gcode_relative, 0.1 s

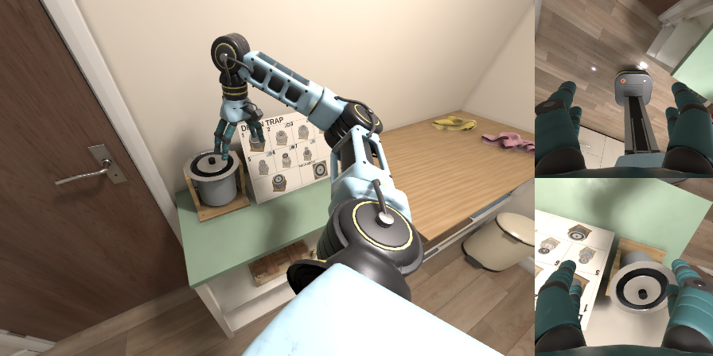R 434 -420 275, 2 -1 -100, 21 98 0, 112, tips 18 -66 131, 19 66 131, -19 66 131, -19 -66 131. L 461 114 331, 0 0 -100, 0 -100 0, 112, tips 19 66 131, 19 -66 131, -19 -66 131, -19 66 131. Base. Head -56 41. Camera 101 -71 568, 42 -62 -66, -82 -57 0

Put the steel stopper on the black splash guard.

T1 G91 G1 X-5.6 Y-2.3 Z-0.2 A0.0 B0.0 C0.0 S111.4
